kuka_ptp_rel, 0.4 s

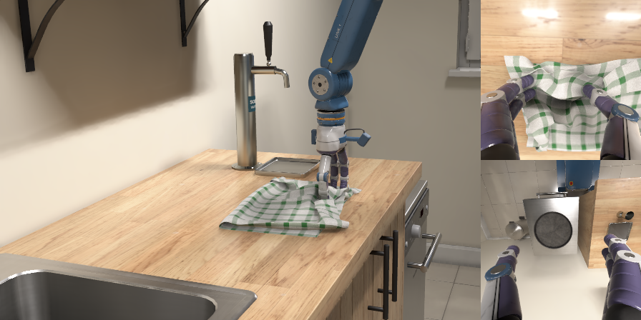R joints 165 1 84 -1 -79 -90, 532 -234 1334, 0 0 -100, 0 100 0, 126, tips 0 -75 146, 12 74 147, -12 74 147. L joints 129 33 107 -50 -25 -71, 477 364 930, 0 -1 -100, 2 100 -1, 74, tips 0 43 146, 12 -49 147, -12 -48 147. Torso joints 838. Camera 76 1709 1340, 40 -88 -23, -91 -41 -4

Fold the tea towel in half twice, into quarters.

R: PTP_REL {A1 0.06, A2 -0.05, A3 0.05, A4 0.04, A5 0.00, A6 0.01}
L: PTP_REL {A1 -0.05, A2 -0.87, A3 0.52, A4 0.36, A5 0.59, A6 0.53}
L: GRIP(30.2)
L: SET_thumb({thumb_x 0.0, thumb_y -11.4, thumb_z -1.4})
L: SET_index({index_x 0.0, index_y 12.9, index_z -1.6})
L: SET_middle({middle_x 0.0, middle_y 13.0, middle_z -2.0})
